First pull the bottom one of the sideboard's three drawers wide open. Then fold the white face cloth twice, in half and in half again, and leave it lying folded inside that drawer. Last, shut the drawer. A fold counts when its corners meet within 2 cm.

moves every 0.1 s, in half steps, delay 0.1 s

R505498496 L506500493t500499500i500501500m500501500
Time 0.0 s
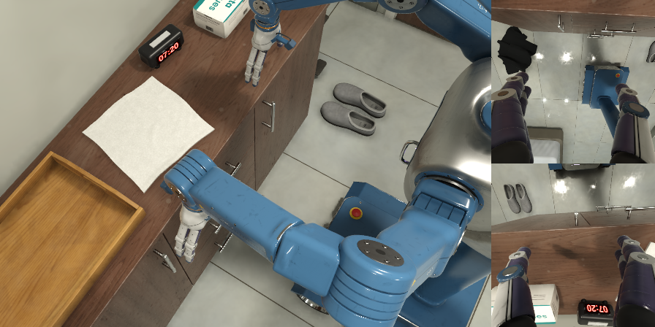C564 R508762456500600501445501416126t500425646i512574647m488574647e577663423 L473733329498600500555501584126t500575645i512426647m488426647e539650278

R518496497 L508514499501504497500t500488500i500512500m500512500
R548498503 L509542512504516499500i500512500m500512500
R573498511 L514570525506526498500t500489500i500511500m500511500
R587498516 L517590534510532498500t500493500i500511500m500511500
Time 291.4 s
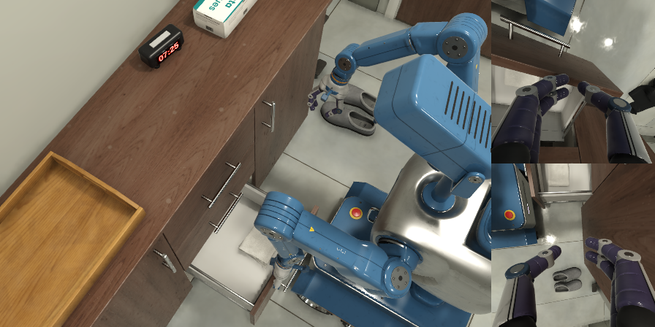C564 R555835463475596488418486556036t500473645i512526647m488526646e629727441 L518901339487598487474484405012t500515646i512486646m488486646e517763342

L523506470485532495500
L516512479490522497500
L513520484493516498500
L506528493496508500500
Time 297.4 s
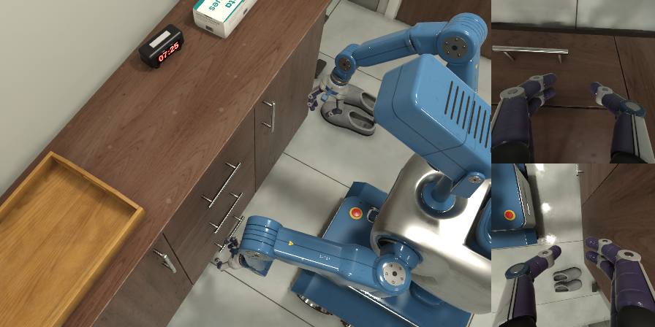C564 R555835463475596488418486556036t500473645i512526647m488526646e629727441 L472914364445576535446500416050t500534646i512467647m488465647e506789336

L546456470m500501500
L539462474
L531468480
L518480487
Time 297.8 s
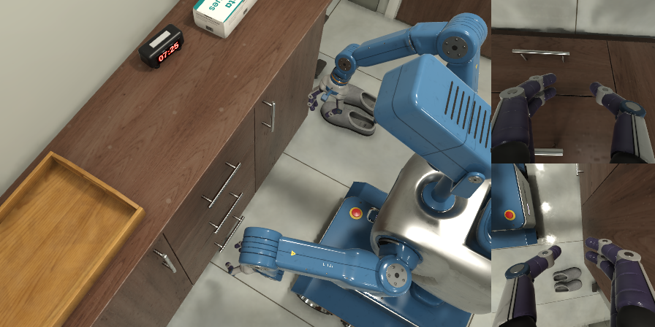C564 R555835463475596488418486556036t500473645i512526647m488526646e629727441 L482905358445576535446500416050t500534646i512467647m488466647e506781327

hold
hold
hold
hold
hold
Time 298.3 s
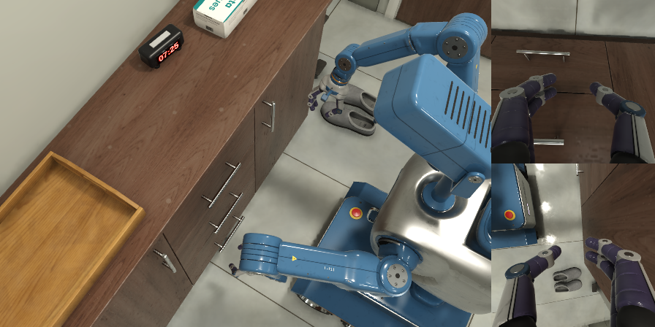C564 R555835463475596488418486556036t500473645i512526647m488526646e629727441 L484903357445576535446500416050t500534646i512467647m488467647e506779324

L500498496
hold
hold
hold
hold
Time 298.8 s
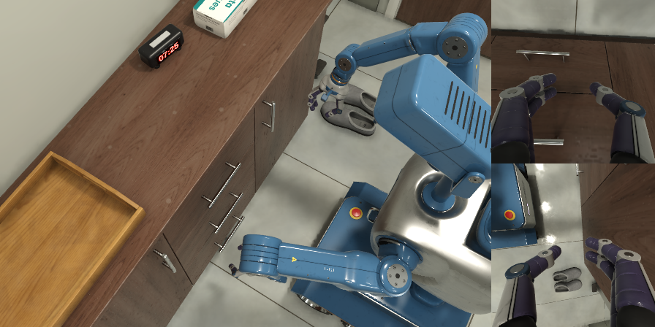C564 R555835463475596488418486556036t500473645i512526647m488526646e629727441 L484903357445576535446500416050t500534646i512467647m488467647e505779323

hold
hold
hold
hold
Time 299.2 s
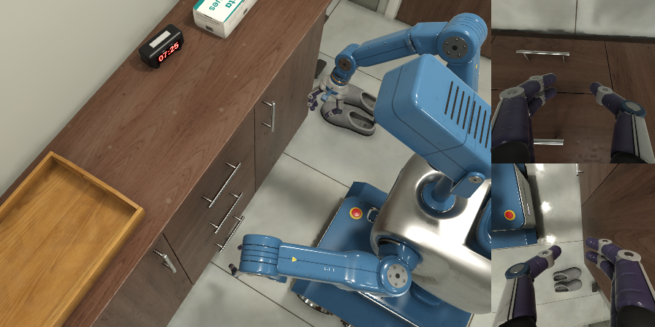C564 R555835463475596488418486556036t500473645i512526647m488526646e629727441 L484903357445576535446500416050t500534646i512467647m488467647e505779323

hold
hold
hold
hold
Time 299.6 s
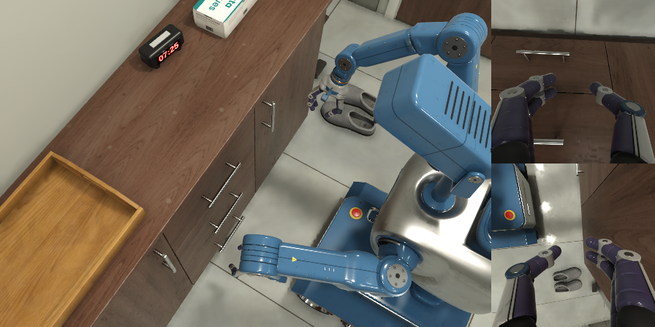C564 R555835463475596488418486556036t500473645i512526647m488526646e629727441 L484903357445576535446500416050t500534646i512467647m488467647e505779323

done
